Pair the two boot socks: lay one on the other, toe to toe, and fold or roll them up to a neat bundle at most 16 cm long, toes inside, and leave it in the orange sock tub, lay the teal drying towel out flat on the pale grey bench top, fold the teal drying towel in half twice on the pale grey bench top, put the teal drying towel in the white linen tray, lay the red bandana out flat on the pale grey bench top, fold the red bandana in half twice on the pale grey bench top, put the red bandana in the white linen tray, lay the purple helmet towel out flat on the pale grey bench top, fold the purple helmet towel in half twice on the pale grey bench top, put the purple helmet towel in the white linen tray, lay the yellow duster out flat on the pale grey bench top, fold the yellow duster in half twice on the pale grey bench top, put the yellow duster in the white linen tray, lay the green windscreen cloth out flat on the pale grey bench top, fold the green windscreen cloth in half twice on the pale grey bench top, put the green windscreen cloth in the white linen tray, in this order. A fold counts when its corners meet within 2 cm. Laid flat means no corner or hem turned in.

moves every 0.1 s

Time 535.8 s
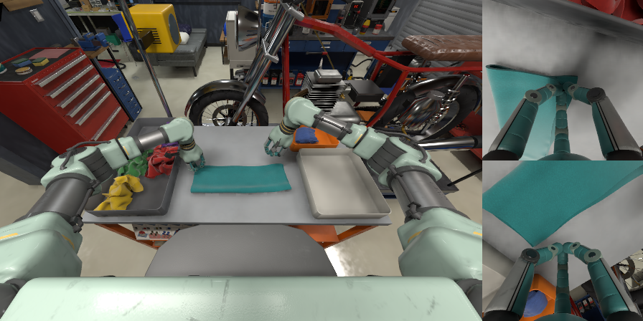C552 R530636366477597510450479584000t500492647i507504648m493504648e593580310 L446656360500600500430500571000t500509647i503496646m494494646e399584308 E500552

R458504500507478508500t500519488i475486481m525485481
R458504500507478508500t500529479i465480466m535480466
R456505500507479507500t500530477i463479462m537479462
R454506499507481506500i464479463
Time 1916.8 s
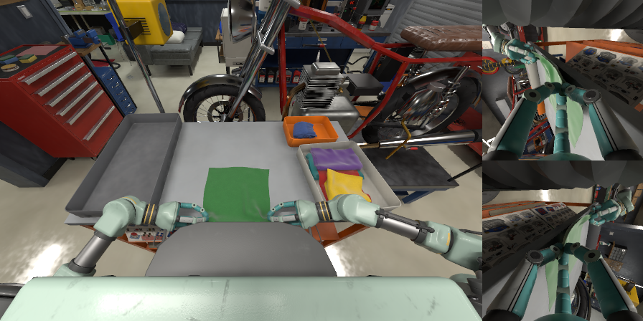C552 R525643297411546503463424553000t500494649i506505648m492506649e630594255 L464643298588546506463576447000t500505647i507494648m493493648e386623228 E500552

R498486509479505507500 L499486510479495493500i479514485
R499486510479505506500 L499486511479494493500
R499486512479506507500 L500486512479494493500
R500486514479506507500 L500486513479494493500
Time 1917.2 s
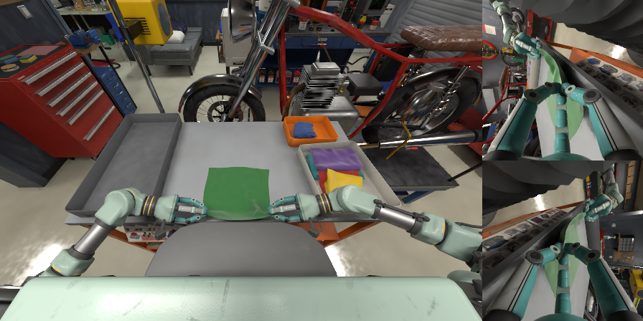C552 R525639301408539498471437572000t500494649i506505648m492506649e629594258 L464639301592540501473564428000t500505647i507494648m493493648e382620235 E500552

R500487514479506507500 L500486514479494492500e497497520
R501488514479506506500 L499487514479494492500e498498518
R501489514479506506500 L499488514479494493500e499498516
R500489514479507506500 L499490514480493493500e499498515
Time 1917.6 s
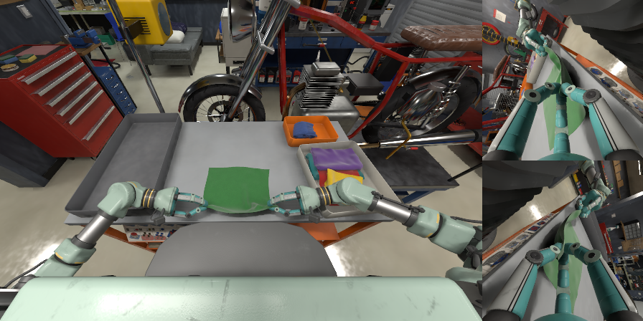C552 R525635305405532496481454587000t500494649i506505648m492506649e628594260 L464635306595532499483546413000t500505647i506494648m493493648e381619241 E500552

R500490514479509506500 L499491515480491494500e499497512
R500491515480510505500 L499492515480490494500e499498509
R500492516480511504500 L499492516480489495500
R500492518480511504500 L499493516481489495500
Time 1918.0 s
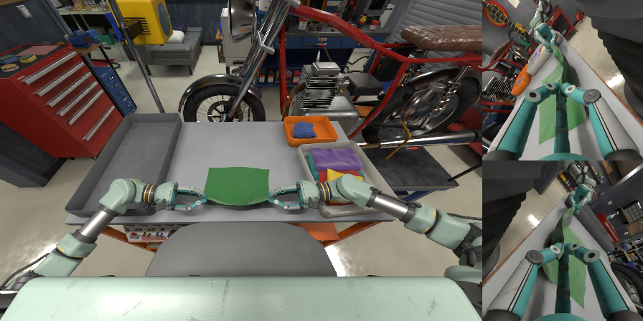C552 R525632310404527499492472596000t500494649i506505648m492506649e628595262 L464633310596527502494528404000t500505647i506494648m493493648e380618244 E500552

R499493518480511504500e496506502 L500493517481489496500
R499494518481511504500e495509500 L500493518481489495500
R499495518481512504500e494512498 L499494519481489495500
R500496518481512504500e494511499 L499496519481488495500
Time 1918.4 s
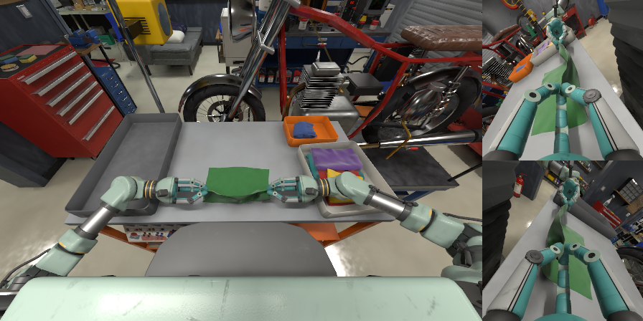C552 R525630317403523507506497600000t500494649i506505648m492507649e626597262 L464631317597523509508504400000t500505648i506494648m493493648e380617247 E500552

R500497518481512504500e494510500 L499497518481488496500
R500498517481512503500e496505502 L500499517481487497500
R500499517481513501500e498499505 L500499517481487499500
R500499517481514500500 L500500517481486500500
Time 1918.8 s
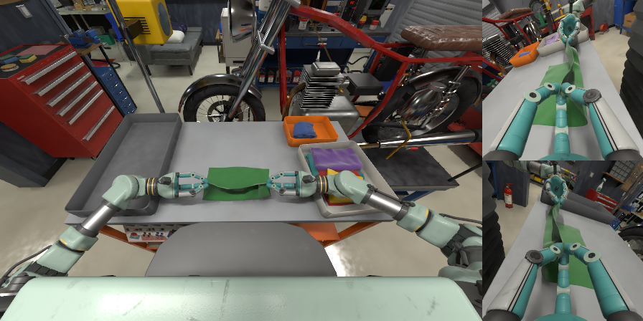C552 R525630323404522516520519596000t500494649i506505648m492507649e625599263 L464631324596523518522482404000t500505648i506493648m493493648e379616248 E500552

R500500517482514499500 L500501518482486500500
R500502518482514499500 L500502518482486500500
R499503519482514499500 L500503517482486500500
R499504519482514498500 L499503517482486501500
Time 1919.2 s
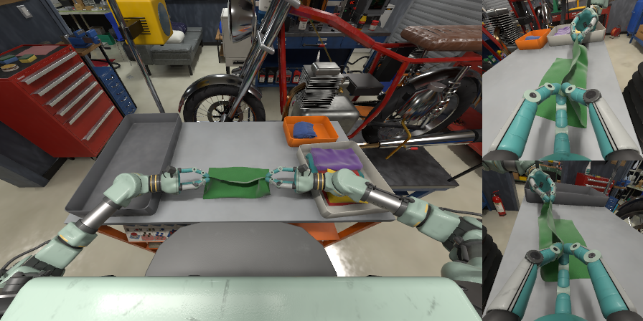C552 R525631329407526524533535588000t500494649i506505648m492507649e626596266 L464632329593527526535466413000t500505648i505493648m493493648e378614251 E500552

R499505518482514497500 L499505517482486502500
R499506518482514496500 L499506518482486503500
R499507517482513495500 L500507517482487504500
R499508517482513495500 L501508517482487505500
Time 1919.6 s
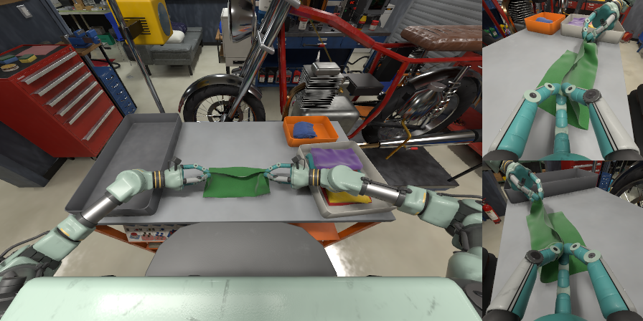C552 R524634336413537532548552571000t500494649i506505648m492507649e626589273 L464635336586537534550449430000t500506648i505493648m493493648e375611255 E500552

R498509517482512494500 L501510516482488506500
R499510517482512494500 L501511516482488506500
R500509514485510494500 L500510514485489505500
R501508510488508495500 L499507511488491504500
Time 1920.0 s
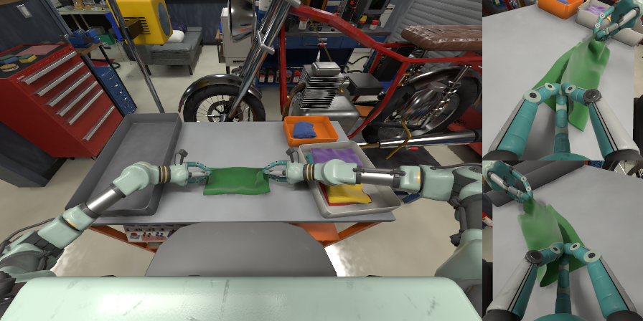C552 R524637342420548535559561553000t500494649i506505648m492507649e623576286 L464639341579549537561441448000t500506648i505493648m493493648e375607262 E500552

R502505505493505496500 L499504506
hold
L500499499499499501500
R500499499
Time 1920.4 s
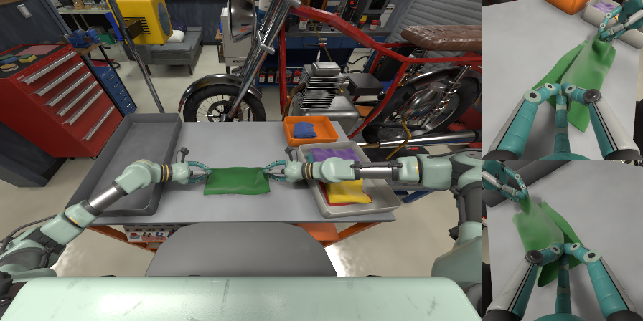C552 R524639343422552535563561548000t500494649i506505648m492507649e621569292 L464640342577552537564439452000t500506648i505493648m493493648e376607264 E500552

R500499499 L501498499
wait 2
L500499499
hold
R500500499499501500500 L500500500499500500500
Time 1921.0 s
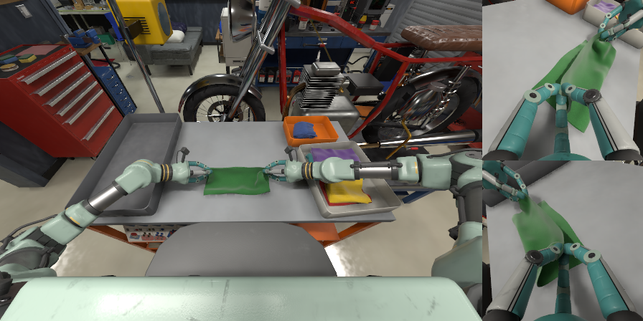C552 R524639343422552535563561548000t500494649i506505648m492507649e621569292 L464640342577552537564440453000t500506648i505493648m493493648e376607264 E500552

R500501500498502499500 L500501502498500501500
R499504503496503498500 L500504505496499501500
R499505505495504498500 L501505509495498502500
R500507506494505497500 L500507510494498502500
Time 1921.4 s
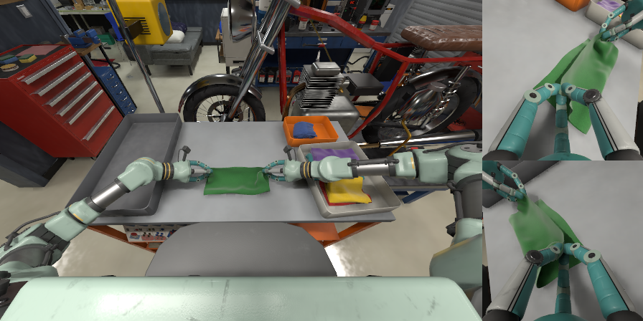C552 R524641344424555535565562544000t500494649i506505648m492507649e619567295 L464641344576555536565438456000t500506648i505493648m493493648e377607266 E500552

R501507506494506497500 L500507511494498503500
R502507507494506497500 L499507511494497503500
R502508508494506497500 L500508510494497504500
R502507507495505497500 L499506509495498503500
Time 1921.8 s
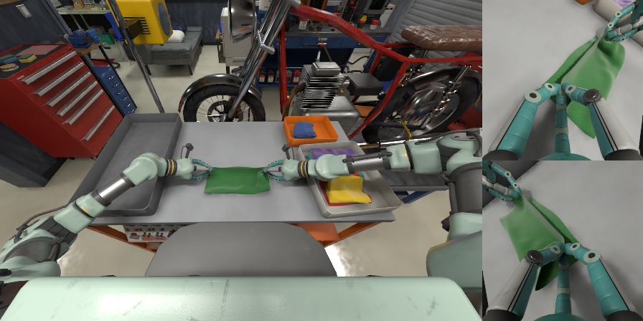C552 R525644347428560536570563535000t500494649i506505648m492507649e615563300 L464644348573560534569438462000t500506648i505493648m493493648e379607271 E500552

R502505505496504497500 L500505507496498503500
R501503502 L499503505
hold
L500499500
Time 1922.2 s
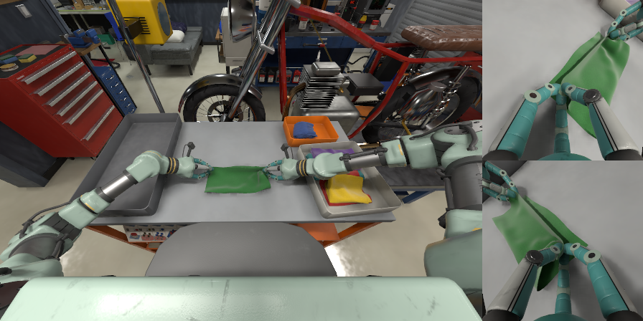C552 R525645348430562536572562531000t500494649i506505648m493507649e612560303 L463646350571562533570438465000t500506648i505493648m493493648e380607273 E500552

hold
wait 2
Lt500499497i499505497m500503498
Lt500505500i505501500m496500500
hold
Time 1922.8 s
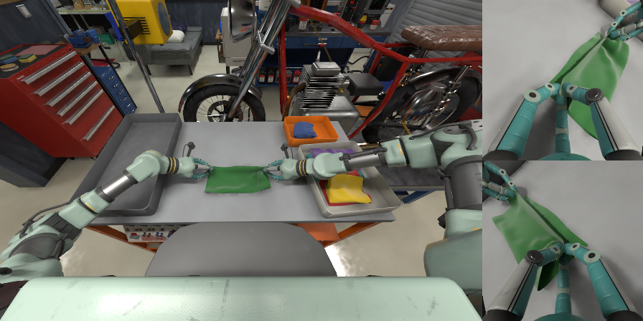C552 R525645348431562536572562531000t500494648i506505648m493507649e612560303 L463646350571562533570438465002t500509647i506494647m492494647e380607273 E500552

Lt500505499i505500500m498500499
Lt500505499i502500499
Lt500505499
Lt500505499
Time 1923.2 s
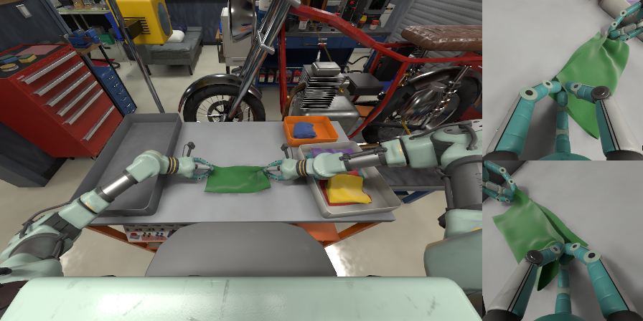C552 R525645348431562536572562531000t500494648i506505648m493507649e612560303 L463646350571562533570438465009t500514647i510494646m490494646e380607273 E500552

Lt500505499
Lt500505499
Lt500507500
Lt500508501
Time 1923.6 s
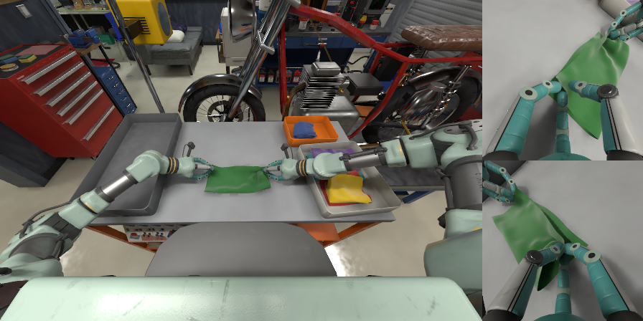C552 R525645348431562536572562531000t500494648i506505648m493507649e612560303 L463646350571562533570438465013t500521646i510495646m490494646e380607273 E500552

Lt500509501
Lt500509501
Lt500509500
Rt500495500i505501500m495500500 Lt500509500
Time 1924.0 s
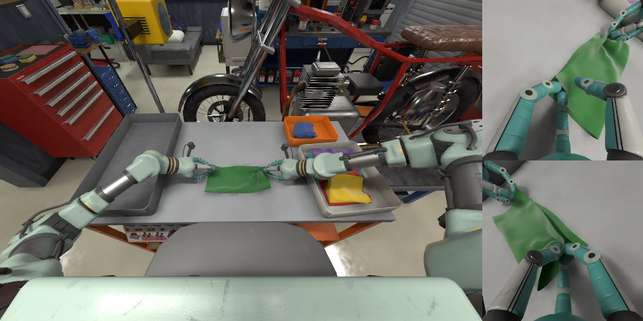C552 R525645348431562536572562531000t500494648i506505648m493507649e612560303 L463646350571562533570438465020t500532647i510495646m490494646e380607273 E500552

Lt500510500
Lt500510500
Rt500495499i502500499m498500499
Rt500495499 Lt500504500
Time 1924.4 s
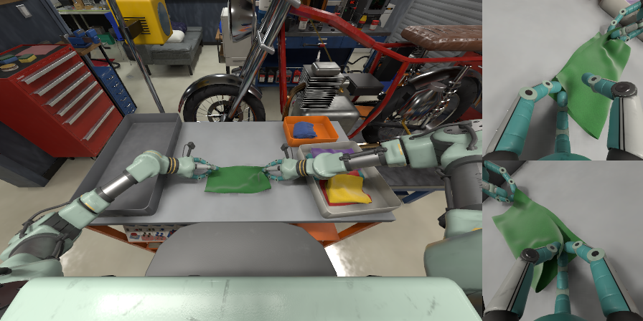C552 R525645348431562536572562531008t500489648i510506647m488507649e612560303 L463646350571562533570438465028t500543647i510495646m490494646e380607273 E500552

Rt500495499m501499498
Rt500495499
Rt500495499
Rt500495499
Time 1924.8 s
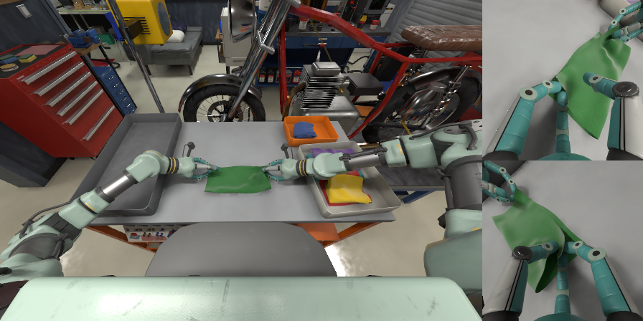C552 R525645348431562536572562531011t500483647i510506646m490506647e612560303 L463646350571562533570438465029t500545647i510495646m490494646e380607273 E500552

Rt500495499
Rt500493500
Rt500492500
Rt500491501
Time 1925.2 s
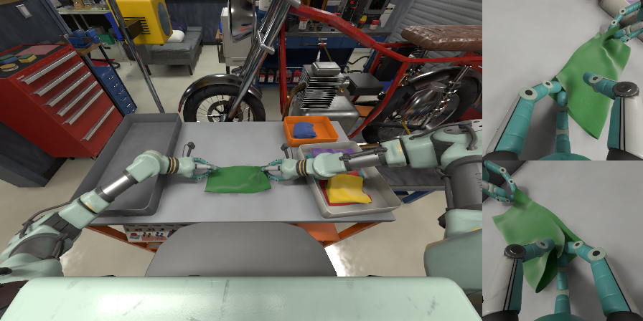C552 R525645348431562536572562531016t500475646i510506646m490506647e612560303 L463646350571562533570438465029t500545647i510495646m490494646e380607273 E500552

Rt500491500
Rt500490500 L499499499
R503499500501501500500t500490500 L497499499
R506499500502502500500t500490500 L494499500501498500500
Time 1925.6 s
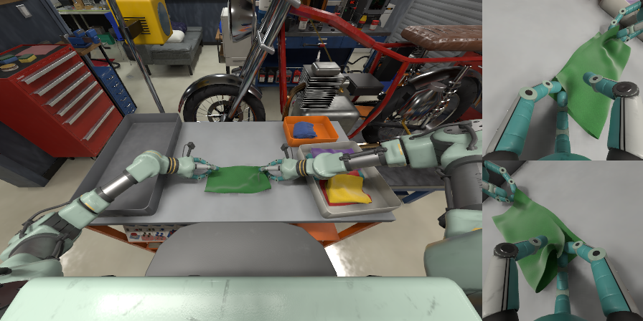C552 R526645348431562537572562531024t500463646i510506646m490506647e612560303 L463646350571562533570438465029t500545647i510495646m490494646e380607273 E500552

R511499500503503500500t500492500 L489499500503497500500e498504492
R514499499504504500500 L486499500504496500500e496503489
R516497499504504500500 L484498500505496500500
R517495500504504500500 L483496501505497500500
